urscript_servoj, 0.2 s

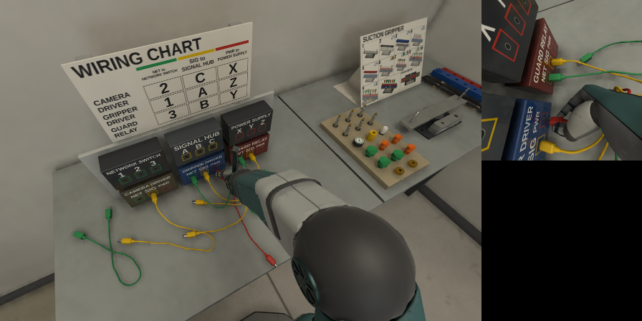R joints -84 39 102 3 120, 108 654 48, -44 76 -47, 69 -4 -72, 0, tips 13 38 123, 16 60 125, 7 45 63. Torso joints 598. Base. Head 63 53. Camera -26 239 692, 28 54 -80, 89 -45 0
servoj([-1.4649, 0.6769, 1.7839, 0.0532, 2.0889])
rq_move(255)
set_thumb([0.013, 0.038, 0.123])
set_index([0.016, 0.060, 0.125])
set_middle([0.007, 0.045, 0.063])
set_torso([0.598])
set_base([0.000, 0.000, 0.0000])
set_head([1.0986, 0.9205])

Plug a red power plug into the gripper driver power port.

servoj([-1.4641, 0.6771, 1.7840, 0.0524, 2.0884])
set_thumb([0.015, 0.046, 0.121])
set_index([0.017, 0.051, 0.122])
set_base([0.000, 0.000, 0.0006])
